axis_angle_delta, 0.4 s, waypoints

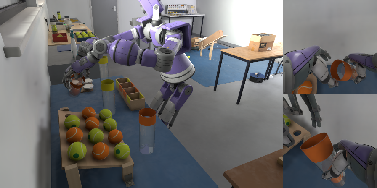R 643 102 188, -3 16 -99, 99 16 0, 67, tips 15 4 125, 24 86 125, 6 87 125, -10 43 56. L 626 198 274, 9 -46 -88, -98 -18 0, 78, tips 15 0 124, 24 -93 126, 6 -93 126, -10 -40 66. Base. Camera 699 1194 668, -35 -81 -46, -92 39 0

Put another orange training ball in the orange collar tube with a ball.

right position: 0.0 0.0 0.2; rotation: -0.97 -0.17 -0.18 0.1; gripper: 5.3; thumb: 0.4 3.6 -0.6; index: -0.2 -1.8 -0.1; middle: 0.0 -1.6 -0.3; ring: 0.0 0.0 0.0
left position: -0.6 6.5 -0.4; rotation: 0.98 0.19 -0.04 10.8; gripper: 7.9; thumb: 0.0 -0.1 0.0; index: 0.0 0.0 0.0; middle: 0.0 0.0 0.0; ring: 0.0 0.0 0.0
base: 0.0 0.0 0.0
